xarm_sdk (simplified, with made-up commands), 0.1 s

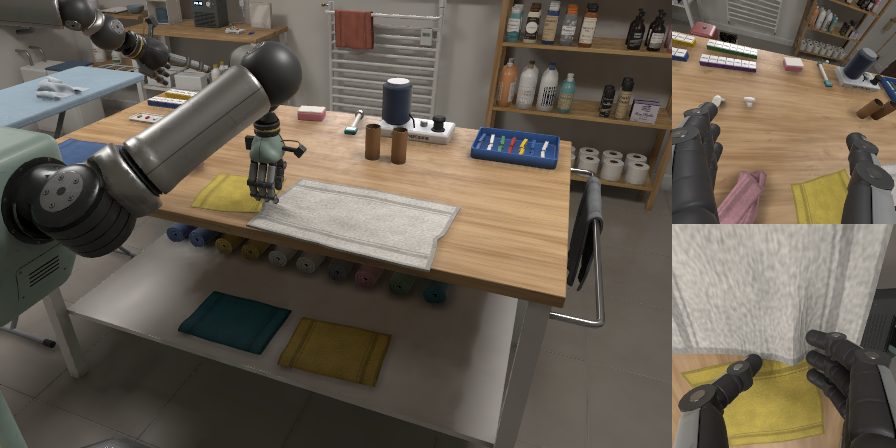R 584 -253 892, 1 0 -100, -100 -3 -1, 45, tips 0 -32 144, 23 31 147, 0 31 146, -23 31 146. L 737 75 1111, 81 -20 -55, -11 -97 20, 126, tips 0 76 145, 23 -74 147, 0 -74 147, -23 -74 147. Camera -398 -818 1466, 80 32 -51, 37 -93 -1
right.set_servo_cartesian([584.4, -252.8, 892.4, -179.3, -0.2, -88.5])
right.set_gripper_position(302)
right.move_thumb(0.0, -31.8, 144.4)
right.move_index(23.0, 30.6, 146.5)
right.move_middle(0.0, 30.7, 146.3)
right.move_ring(-23.0, 31.0, 146.2)
left.set_servo_cartesian([737.5, 75.2, 1110.8, 160.1, -54.5, 10.3])
left.set_gripper_position(850)
left.move_thumb(0.0, 75.7, 144.9)
left.move_index(23.0, -74.1, 146.5)
left.move_middle(0.0, -74.1, 146.5)
left.move_ring(-23.0, -74.1, 146.5)

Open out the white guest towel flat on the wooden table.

right.set_servo_cartesian([583.9, -253.5, 892.6, -179.9, -0.6, -78.0])
right.set_gripper_position(322)
right.move_thumb(0.0, -33.2, 144.3)
right.move_index(23.0, 31.4, 146.5)
right.move_middle(0.0, 31.6, 146.2)
right.move_ring(-23.0, 31.8, 146.1)
left.set_servo_cartesian([737.9, 75.0, 1110.3, 160.1, -54.4, 10.3])
